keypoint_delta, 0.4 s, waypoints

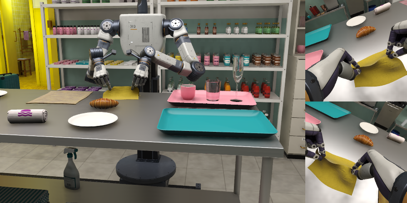R -241 334 1674, 34 94 2, 0 2 -100, 0, tips 16 37 125, 18 50 125, 6 45 62, -10 43 56, -22 42 51. L -110 334 1674, -34 94 1, 0 -1 100, 0, tips 16 -34 124, 17 -47 124, 6 -45 63, -10 -43 56, -22 -42 51. Base. Camera 1288, 0 24 97, 100 1 0

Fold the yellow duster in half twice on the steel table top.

R504460516503497517500501517t501520493i502482492m500500501r500500500l500500500 L502460500505497529501501529t504465484i508535478m500500500r500500500l501501500 B500500500
